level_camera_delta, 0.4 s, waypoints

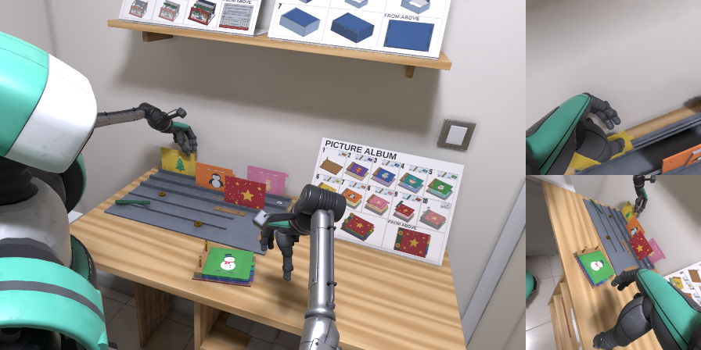R 69 511 615, 0 100 -2, -39 2 92, 86, tips 16 -4 124, 24 97 126, 6 97 125, -10 41 66, -21 39 60. L -226 552 1242, 35 94 1, -27 11 -96, 22, tips 15 -29 124, 24 -66 125, 7 -65 125, -10 -40 66, -21 -39 60. Base. Camera 679, 3 45 89, 100 -8 0

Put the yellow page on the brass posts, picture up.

R500500500500500500499t500500500i500500500m500500500r500500500l501500500 L500516500500500499490t500494500i500505500m500504500r500500500l500500499 B500500500
